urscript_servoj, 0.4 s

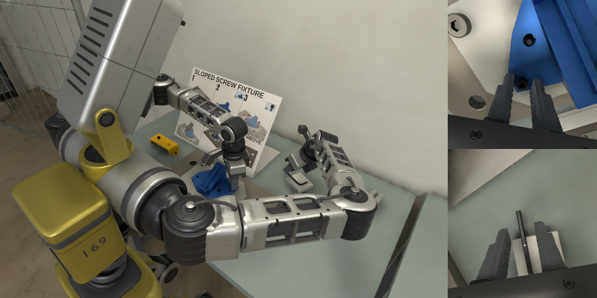R joints 84 42 -95 78 -73 55 -40, 562 -155 54, 18 47 -87, 93 -36 0, 30. L joints 90 5 -97 96 89 -83 -125, 363 -57 68, 0 0 -100, 59 81 0, 20. Torso joints 380. Base. Camera -119 -455 713, 58 52 -63, 66 -75 -1
servoj([1.4648, 0.7251, -1.6655, 1.3539, -1.2825, 0.9645, -0.6931]) # right
rq_move(186) # right
servoj([1.5780, 0.0897, -1.6978, 1.6803, 1.5612, -1.4458, -2.1813]) # left
rq_move(208) # left
set_torso([0.380])
set_base([0.000, 0.000, 0.0000])

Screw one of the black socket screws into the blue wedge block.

servoj([1.4639, 0.7250, -1.6656, 1.3537, -1.2827, 0.9639, -0.6934]) # right
servoj([1.5776, 0.0890, -1.6990, 1.6789, 1.5635, -1.4447, -1.2314]) # left
